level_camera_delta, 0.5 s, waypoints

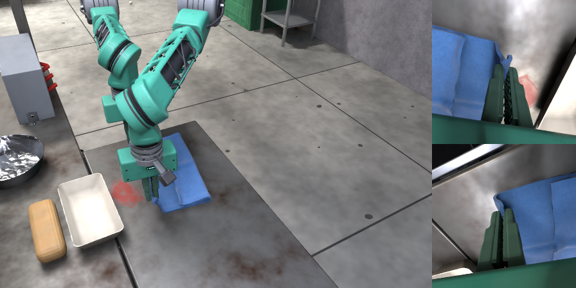R -199 601 747, 2 100 -3, 93 0 36, 3. L -122 601 551, -1 100 0, -93 -1 -36, 5. Base. Camera 1561, 2 62 78, 100 -3 0

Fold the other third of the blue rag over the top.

R576487530495500498498 L573487528508500503495 B500500500
